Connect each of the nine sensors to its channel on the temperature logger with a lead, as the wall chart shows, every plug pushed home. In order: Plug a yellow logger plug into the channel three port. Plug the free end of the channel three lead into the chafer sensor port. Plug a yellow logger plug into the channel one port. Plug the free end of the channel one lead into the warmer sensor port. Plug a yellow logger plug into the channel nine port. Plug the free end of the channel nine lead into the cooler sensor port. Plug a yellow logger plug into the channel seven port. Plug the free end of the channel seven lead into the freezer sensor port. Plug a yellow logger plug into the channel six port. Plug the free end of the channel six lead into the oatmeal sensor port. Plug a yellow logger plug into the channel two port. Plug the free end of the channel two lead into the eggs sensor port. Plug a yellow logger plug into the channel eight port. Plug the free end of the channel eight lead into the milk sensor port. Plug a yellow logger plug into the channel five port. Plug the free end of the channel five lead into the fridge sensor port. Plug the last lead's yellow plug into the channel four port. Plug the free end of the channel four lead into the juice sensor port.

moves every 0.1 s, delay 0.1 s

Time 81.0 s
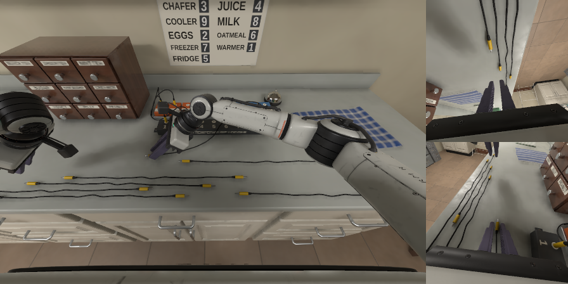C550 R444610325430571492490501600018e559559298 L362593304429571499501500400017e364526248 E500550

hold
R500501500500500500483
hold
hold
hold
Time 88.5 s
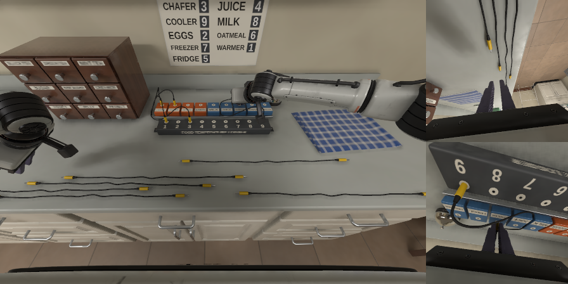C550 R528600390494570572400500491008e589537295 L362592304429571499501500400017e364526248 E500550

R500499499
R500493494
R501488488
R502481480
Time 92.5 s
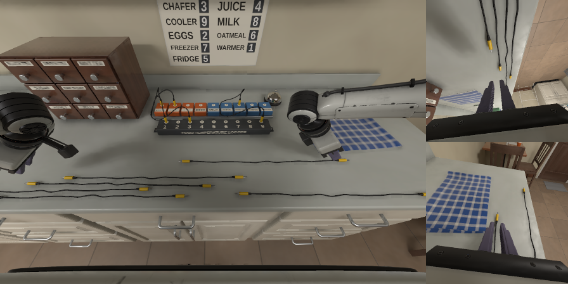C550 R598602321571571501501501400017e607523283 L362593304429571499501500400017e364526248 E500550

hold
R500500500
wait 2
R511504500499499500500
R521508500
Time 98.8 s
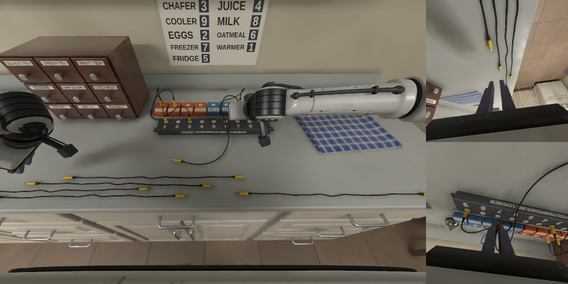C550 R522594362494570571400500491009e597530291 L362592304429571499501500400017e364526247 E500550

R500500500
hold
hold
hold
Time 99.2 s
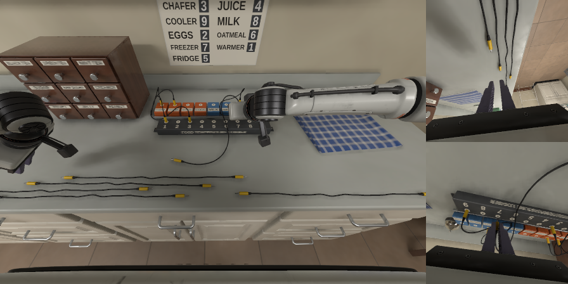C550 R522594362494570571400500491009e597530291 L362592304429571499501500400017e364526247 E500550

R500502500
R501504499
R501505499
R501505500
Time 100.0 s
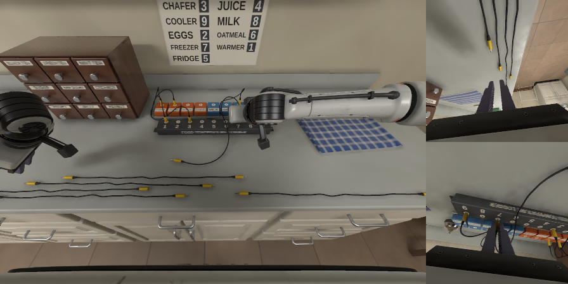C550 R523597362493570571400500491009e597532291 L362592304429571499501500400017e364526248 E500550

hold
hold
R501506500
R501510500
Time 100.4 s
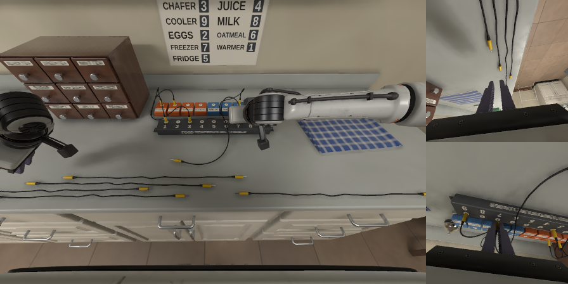C550 R523597362494570571400500491009e597533291 L362592304429571499501500400017e364526248 E500550

R501513500
R501514499
R501514499
hold
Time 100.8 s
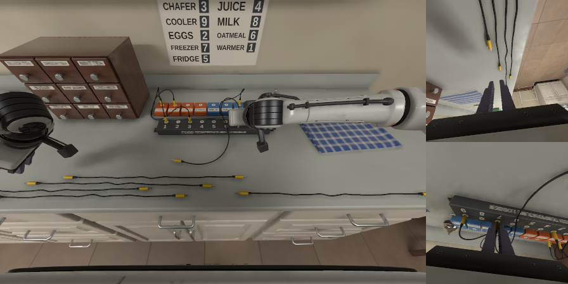C550 R523600362493568573400500491009e597535292 L362592304429571499501500400017e364526248 E500550

hold
hold
hold
R501506499497500500514
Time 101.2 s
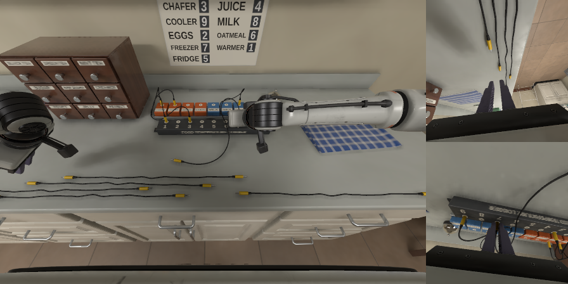C550 R523600362493568573400500491009e597535292 L362592304429571499501500400017e364526248 E500550

R501503499497500500508e500495500
R501502499
R501501498
R501495494
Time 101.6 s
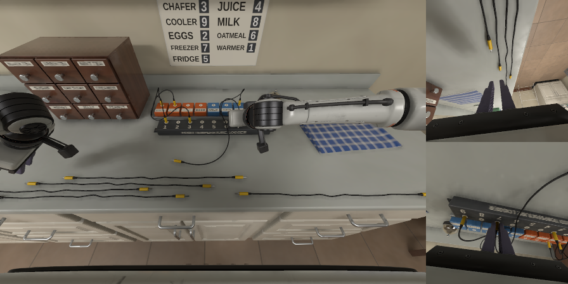C550 R523601361493570571400500491017e597534291 L362593304429571499501500400017e364526248 E500550

R501486488
R502479480
R503473474
R499472468499501501500e507483494
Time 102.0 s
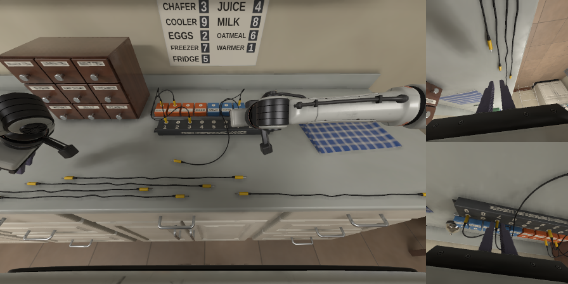C550 R524594355493570571400500491017e601530289 L362593304429571499501500400017e364526248 E500550

R493474465497503502500e498482499
R490483472494507505500
R488492483490510509500
R488499488488511510500
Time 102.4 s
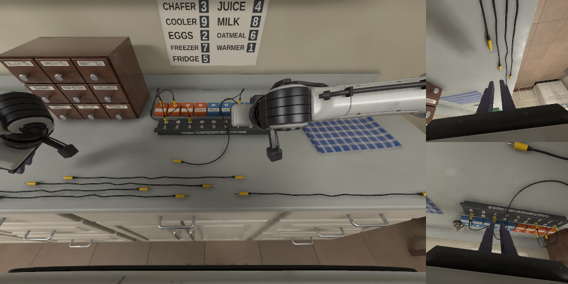C550 R520584341493575565400491500017e599525289 L362593304429571499501500400017e364526248 E500550

R486501489488511510500
R486501489489512511500
R486501489489512511500
R487502490489511511500
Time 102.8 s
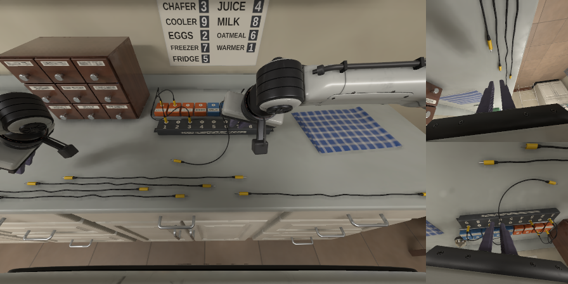C550 R514585336491584553405477521017e595526292 L362593304429571499501500400017e364526248 E500550

R486503492489511511500
R485503492489511510500e493502504
R485503492489511510500
R485503492489511511500
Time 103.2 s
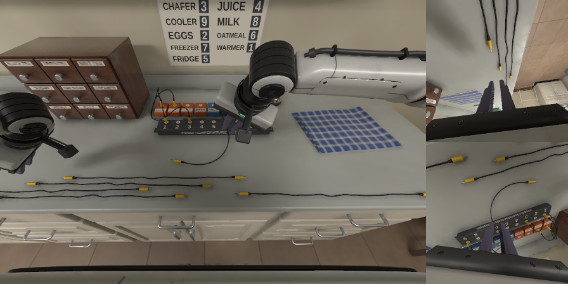C550 R508586332485590540415468541017e592528293 L362593304429571499501500400017e364526248 E500550

R486504492489511511500
R486504492489511511500
R485504492489511511500
R485504492489511511500
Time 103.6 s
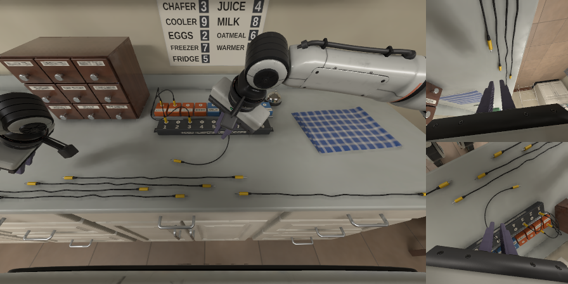C550 R501587329475593528430463561017e591532294 L362593304429571499501500400017e364526248 E500550

R486504492489511510500
R485503492489511511500
R485504493489512511500
R486505493489512511500
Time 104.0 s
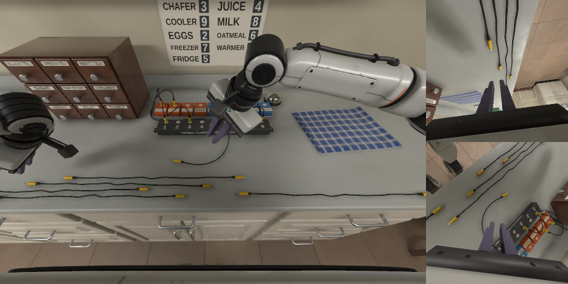C550 R494589325464592517448465578017e591537294 L362593304429571499501500400017e364526248 E500550

R486506493489511511500
R486507493489511511500
R487507494489511510500
R487507494489511510500e505513496
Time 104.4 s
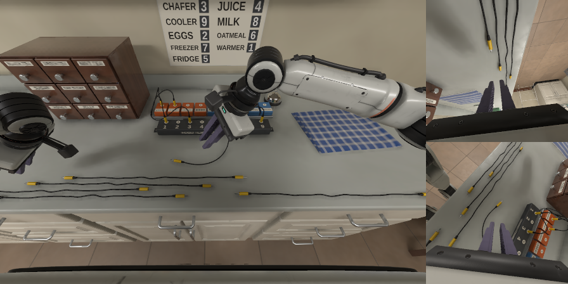C550 R489592322453588510465472589017e592544293 L362593304429571499501500400017e364526248 E500550

R487508494489511511500e506513495
R487509494489511511500
R488510494489511511500
R489511496489512511500
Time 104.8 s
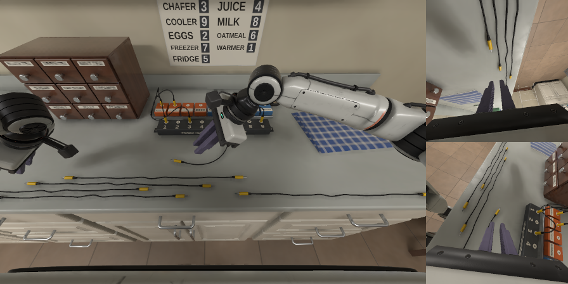C550 R483595320441581504485484598017e594550291 L362593304429571499501500400017e364526248 E500550

R490512497489511511500
R492512499491509509500
R494512500493507507500
R496508500496504504500
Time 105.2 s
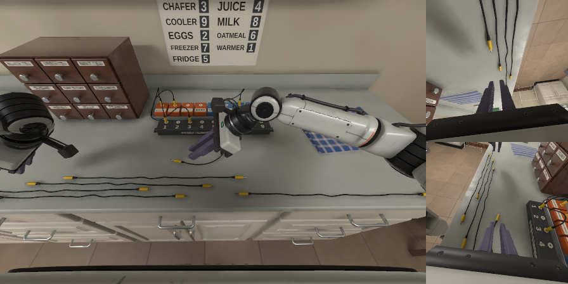C550 R479601319430571502503499600017e596558288 L362593304429571499501500400017e364526247 E500550

hold
hold
hold
hold
R489504500500500499503
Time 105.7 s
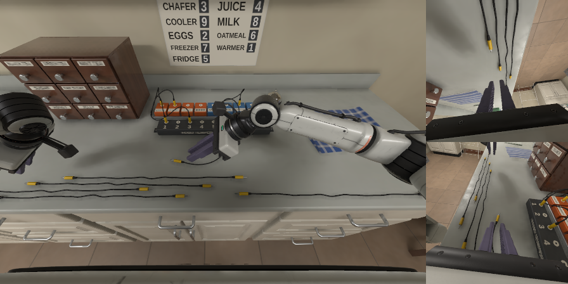C550 R478602319429570503504500600017e596559287 L362593304429571499501500400017e364526248 E500550

R478509500
R474513501501501499500
R477514502
R484515501
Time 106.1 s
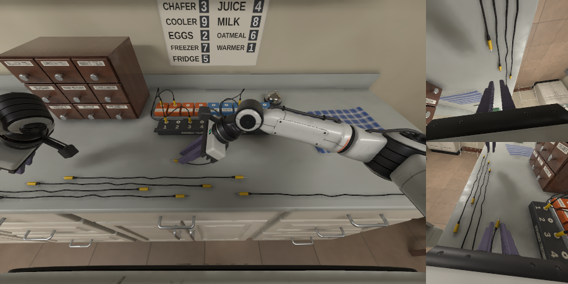C550 R468608319430571503505500600020e587562291 L362593304429571499501500400017e364526248 E500550

R492514501
R498508500
R500502500
hold
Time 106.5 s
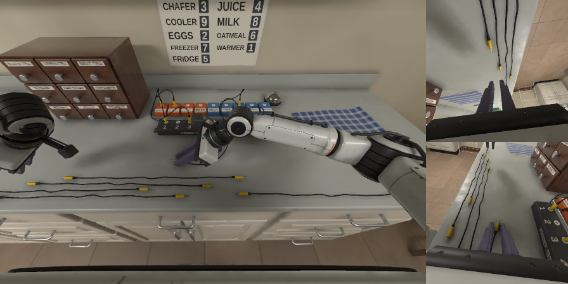C550 R466610320429571504505500600020e585564291 L362593304429571499501500400017e364526248 E500550

R500502500500500500480
hold
hold
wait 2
R500502501500500499500
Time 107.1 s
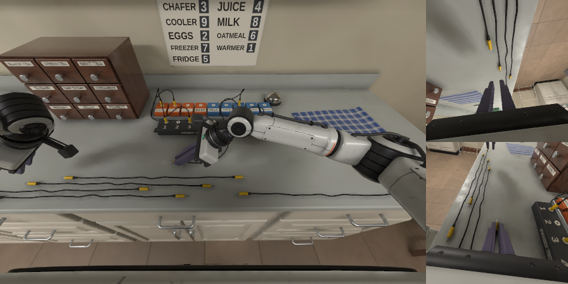C550 R466610319429571503505500600008e585564291 L362593304429571499501500400017e364526248 E500550

hold
hold
R500492498501499499500
R501480496502498497500e500483507
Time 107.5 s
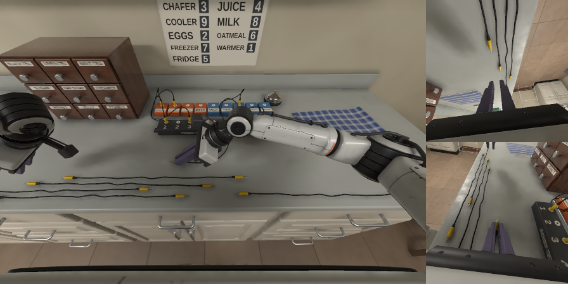C550 R466609319430571503504499600008e585563291 L362593304429571499501500400017e364526248 E500550

R504468495505495494500
R509462495507492490500
R516462499509490488500
R524464503510489488500
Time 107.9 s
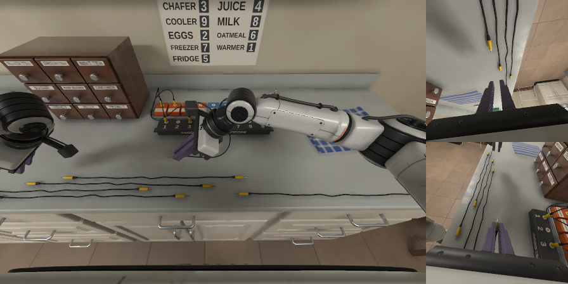C550 R470593318439579505493489599008e584549296 L362592304429571499501500400017e364526248 E500550

R532469508510489487500
R537474511509489487500
R539480514509490487500e511473497 Le500501500
R539484515510490487500e510475496
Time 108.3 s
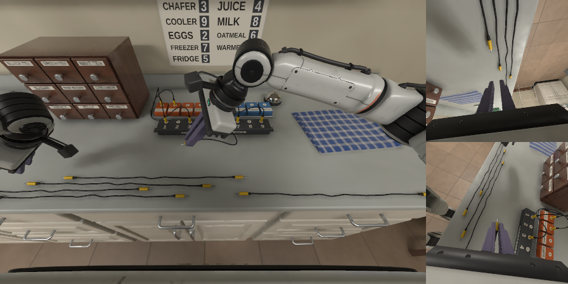C550 R484583321452588508476479595009e588537296 L362593304429571499501500400017e364526248 E500550

R540487515510489487500e511480495
R539489515510489487500
R538489516510490487500
R537489517510490487500
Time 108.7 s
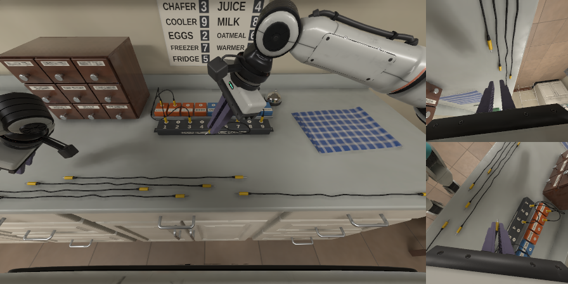C550 R503576329470594517454470584009e593529293 L362593304429571499501500400017e364526247 E500550

R537490518510490487500
R537491520510490487500
R534493523510490488500
R532494527510490488500
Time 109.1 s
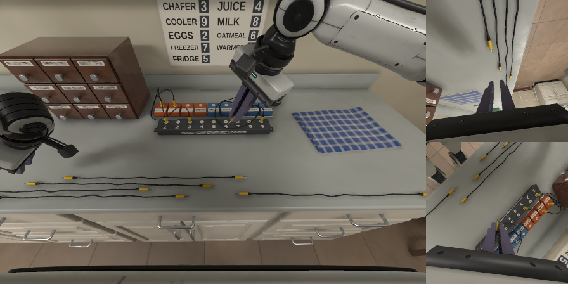C550 R517573336483595526438469572009e597525290 L362593304429571499501500400017e364526247 E500550

R529495529510490487500e504490496
R527495531510490487500
R525495533510490487500
R523497535510490487500
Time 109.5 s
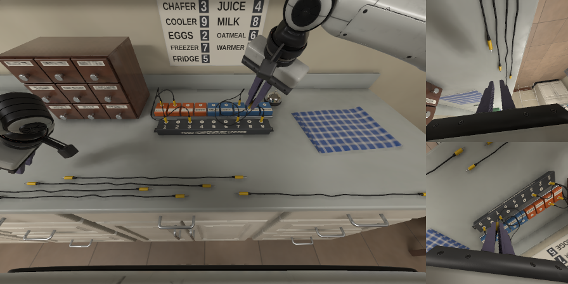C550 R531570351497592540420474554009e599522289 L362593304429571499501500400017e364526247 E500550

R522498535511489488500
R523498534511489488500
R523498535511490488500
R522499536511490487500e502501499
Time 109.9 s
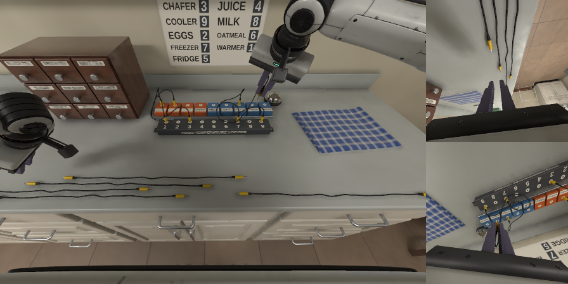C550 R540570365505585552410482539009e599523289 L362593304429571499501500400017e364526247 E500550

R522500536510490487500e503500498
R521503535510490488500e505503497
R521513532510491490500
R520524528508492491500
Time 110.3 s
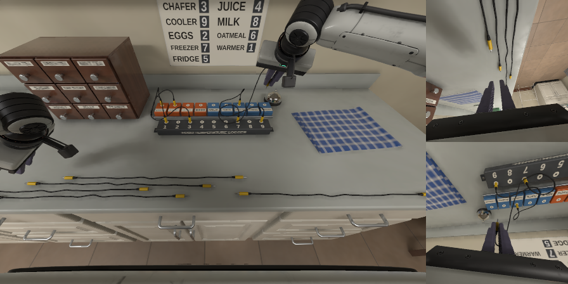C550 R551572382511573567402496521009e601525288 L362593304429571499501500400017e364526248 E500550

R515534522505495495500
R508539515
R504536508
R502530503e498512502
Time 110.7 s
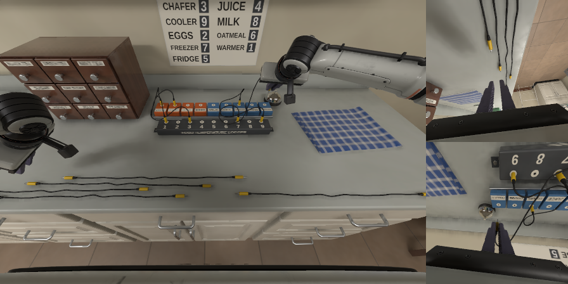C550 R556587389512570570401500517009e601533289 L362593304429571499501500400017e364526247 E500550

R501522500500500500500e498506502
R500515500
R500510500
R500505500
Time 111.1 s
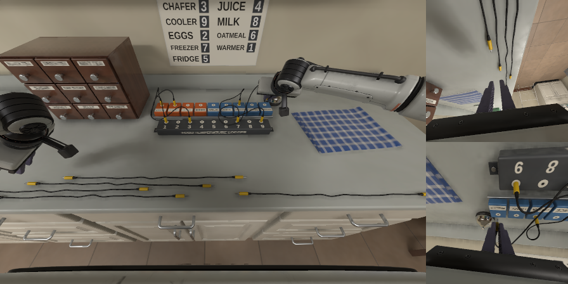C550 R556594390512570570401500517009e600536289 L362593304429571499501500400017e364526247 E500550

R501502500
R500501500
R500501500
hold
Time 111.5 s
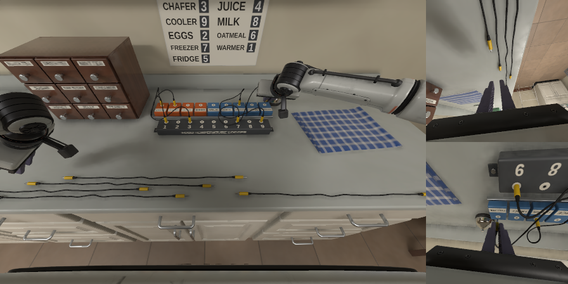C550 R556595390512570570401500516009e600536289 L362593304429571499501500400017e364526247 E500550

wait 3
R500501500
R500503500
R500504500
R500505500
